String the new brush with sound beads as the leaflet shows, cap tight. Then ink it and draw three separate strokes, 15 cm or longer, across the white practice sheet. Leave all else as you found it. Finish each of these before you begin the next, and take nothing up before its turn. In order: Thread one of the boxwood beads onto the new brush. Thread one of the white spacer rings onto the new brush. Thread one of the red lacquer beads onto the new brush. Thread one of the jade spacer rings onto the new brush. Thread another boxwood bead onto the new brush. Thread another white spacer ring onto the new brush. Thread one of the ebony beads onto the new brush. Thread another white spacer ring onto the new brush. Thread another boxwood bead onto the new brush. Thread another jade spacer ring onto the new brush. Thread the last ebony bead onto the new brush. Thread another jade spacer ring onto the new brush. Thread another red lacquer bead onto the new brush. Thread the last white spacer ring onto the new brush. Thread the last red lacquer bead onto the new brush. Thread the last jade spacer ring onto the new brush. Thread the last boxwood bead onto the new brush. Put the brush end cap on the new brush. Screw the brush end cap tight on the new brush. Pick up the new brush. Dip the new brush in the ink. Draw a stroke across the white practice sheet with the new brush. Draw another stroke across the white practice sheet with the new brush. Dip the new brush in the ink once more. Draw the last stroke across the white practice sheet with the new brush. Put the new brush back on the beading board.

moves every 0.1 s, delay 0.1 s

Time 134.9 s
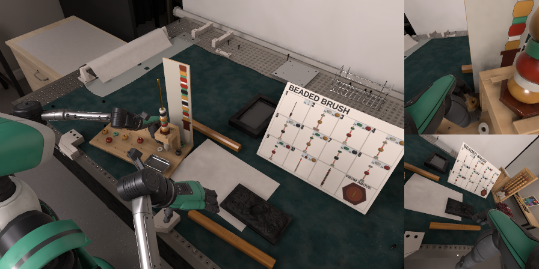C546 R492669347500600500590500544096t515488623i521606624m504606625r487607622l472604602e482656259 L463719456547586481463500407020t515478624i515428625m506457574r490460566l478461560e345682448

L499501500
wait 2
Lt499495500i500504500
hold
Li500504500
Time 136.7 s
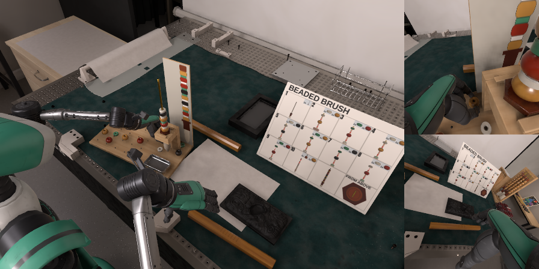C546 R492669347500600500590500544096t515488623i521606624m504606625r487607622l472604602e482656259 L461718457547586482463500407011t516471624i515434625m507456568r490460561l479461554e343681449

L485479508t500495499i501505499m500500497r500499498l500499499e485487503
L482473509500502500500m500499498
L482465507500504500500r500498500l500499500
L485457503500506500500m500500501
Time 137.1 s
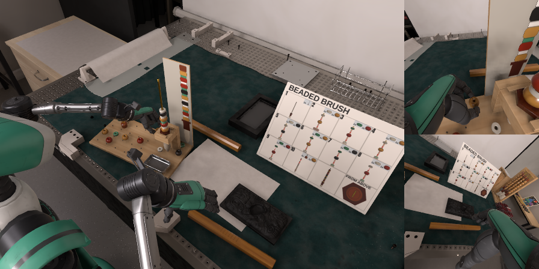C546 R492669347500600500590500544096t515488623i521606624m504606625r487607622l472604602e482656259 L453705460546586480460500408012t516471624i515434625m507456565r490459559l479460553e337676450

L489451497500507500500
L493448493500508501500t501493498i501507498
L496448491500509501500t501494499i501506499m500500499r499500499e502479503
L498447490499509500500t501493498i501507498e505479503
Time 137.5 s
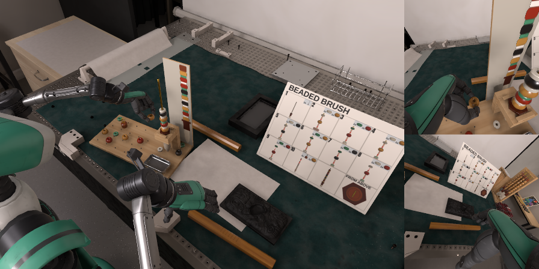C546 R492669347500600500590500544096t515488623i521606624m504606625r487607622l472604602e482656259 L451686458544587476451500413011t516471624i515434625m507456566r490458559l479459553e335669451

L498446490499508500500t500495499i500505499e507480502
L498446489500508500500m500500501
L498447487500508500500
L498449486500508500500r500500501
